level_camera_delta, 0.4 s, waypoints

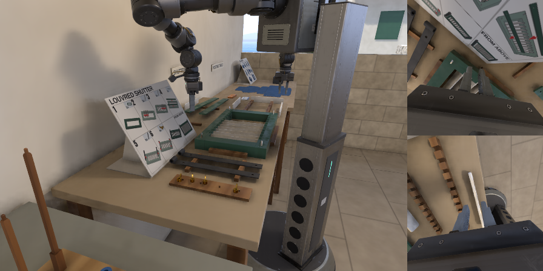R 501 320 1567, 0 100 0, 94 0 -35, 27. L -52 287 1068, 0 100 0, -14 0 99, 15. Base. Camera 446, 0 37 93, 100 0 0

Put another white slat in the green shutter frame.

R485569456500500500500 L500500500 B500500500
